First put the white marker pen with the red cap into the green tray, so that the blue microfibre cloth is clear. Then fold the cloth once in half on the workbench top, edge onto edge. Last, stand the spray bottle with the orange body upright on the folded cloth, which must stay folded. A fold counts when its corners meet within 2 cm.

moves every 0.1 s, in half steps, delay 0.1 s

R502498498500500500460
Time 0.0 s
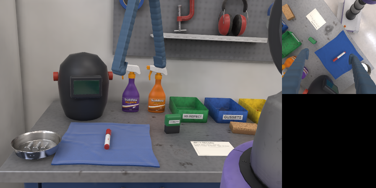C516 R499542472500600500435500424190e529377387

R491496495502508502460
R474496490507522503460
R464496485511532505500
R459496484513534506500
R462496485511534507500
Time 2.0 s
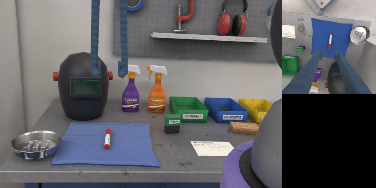C516 R473542463498596528400500493056e519369366

R502534498e500538500
R500544498e498542502
R500550498e495546507
R502544500e499544504
R502536500e500540500
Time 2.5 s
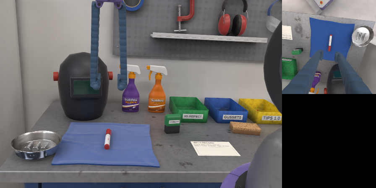C516 R473555462498596528400500493056e519379367

R502536498e500540500
R502538498e500540502
R502536500e500540500
R502534500e500540500
R500536498e500540500
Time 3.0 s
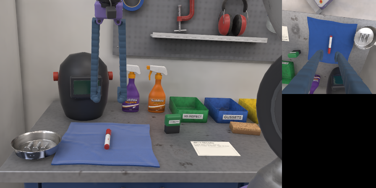C516 R473565463498596528400500493056e519390367

R500540500e498542502
R502536500e500540500
R502536500e500540500
R502534498e500540500
R500534498e502540498
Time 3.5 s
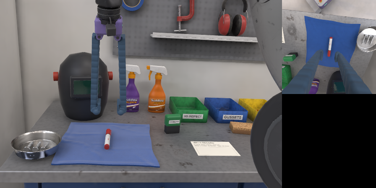C516 R473577463498596528400500493056e519401367

R500526500e503538493
R502516500e503528495
hold
hold
R500498498
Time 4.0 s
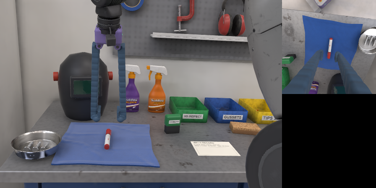C516 R473582463498596528400500493056e520409366

hold
hold
R502514498
R502532498
R500548500
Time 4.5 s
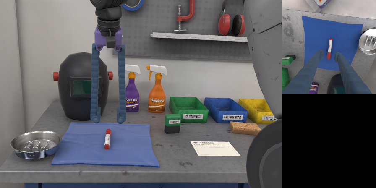C516 R473584462498596528400500493056e519409367

R500552500
R502550498
R502544498
R500532498
R502524498
